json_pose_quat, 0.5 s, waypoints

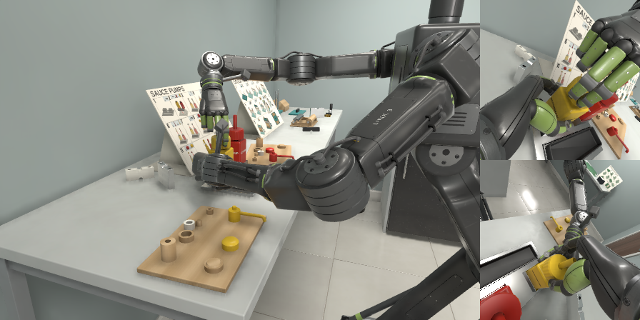R 544 49 143, 0 -1 -100, -44 90 0, 47, tips 15 16 124, 24 78 125, 6 78 125, -10 40 59, -21 40 54. L 544 56 77, -16 -93 -32, -99 16 4, 51, tips 15 -14 124, 24 -80 125, 6 -81 126, -10 -43 56, -22 -42 51. Base. Camera 232 896 372, 27 -91 -31, -96 -29 0
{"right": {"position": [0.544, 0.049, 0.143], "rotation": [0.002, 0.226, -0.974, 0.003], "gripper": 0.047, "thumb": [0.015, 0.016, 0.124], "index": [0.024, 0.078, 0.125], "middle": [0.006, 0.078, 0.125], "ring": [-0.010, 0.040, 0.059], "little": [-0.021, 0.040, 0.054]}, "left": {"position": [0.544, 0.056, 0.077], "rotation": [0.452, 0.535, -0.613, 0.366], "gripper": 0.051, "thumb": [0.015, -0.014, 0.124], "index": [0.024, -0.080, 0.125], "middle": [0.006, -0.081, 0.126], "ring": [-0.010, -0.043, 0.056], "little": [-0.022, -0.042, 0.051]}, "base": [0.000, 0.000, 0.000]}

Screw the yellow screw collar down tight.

{"right": {"position": [0.544, 0.048, 0.143], "rotation": [0.000, 0.088, -0.996, 0.001], "gripper": 0.032, "thumb": [0.016, 0.032, 0.122], "index": [0.023, 0.070, 0.124], "middle": [0.006, 0.070, 0.124], "ring": [-0.010, 0.042, 0.056], "little": [-0.022, 0.041, 0.051]}, "left": {"rotation": [0.452, 0.534, -0.614, 0.365], "gripper": 0.036, "thumb": [0.015, -0.035, 0.120], "index": [0.022, -0.070, 0.124], "middle": [0.006, -0.068, 0.123], "ring": [-0.011, -0.042, 0.056], "little": [-0.021, -0.042, 0.050]}}
